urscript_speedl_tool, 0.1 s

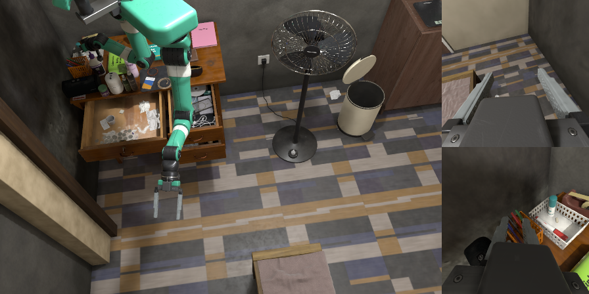R -886 1347 1501, -79 51 34, 53 30 80, 25. L -310 1336 526, -10 48 -87, -99 0 11, 80. Base. Camera 2308, -6 85 53, 100 7 0

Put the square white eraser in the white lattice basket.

speedl(in_tool([-0.175, -0.136, -0.108, 0.25, -0.22, 0.02]), a=5) # right
rq_move(168) # right
speedl(in_tool([0.000, 0.000, 0.000, 0.00, 0.00, 0.00]), a=5) # left
rq_move(0) # left
set_base([0.000, 0.000, 0.00])
